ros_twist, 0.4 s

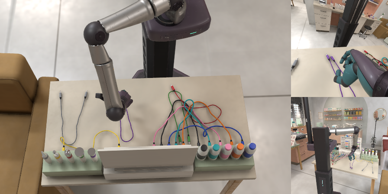R 264 -298 878, -25 -25 -94, -70 71 0, 12, tips 18 28 106, 18 67 108, 6 43 74, -10 40 66, -21 39 60. Base. Camera 1097 -319 2581, -44 8 -90, 22 98 -1

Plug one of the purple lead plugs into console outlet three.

twist: {linear: {x: -0.086, y: 0.018, z: -0.046}, angular: {x: -0.01, y: 0.01, z: -1.02}}
gripper: {position: 0.012}
thumb: {thumb_x: 0.000, thumb_y: 0.000, thumb_z: 0.000}
index: {index_x: 0.000, index_y: 0.000, index_z: 0.000}
middle: {middle_x: 0.000, middle_y: 0.000, middle_z: 0.000}
ring: {ring_x: 0.000, ring_y: 0.000, ring_z: 0.000}
little: {little_x: 0.000, little_y: 0.000, little_z: 0.000}
cmd_vel: {linear: {x: 0.000, y: 0.000}, angular: {z: 0.000}}
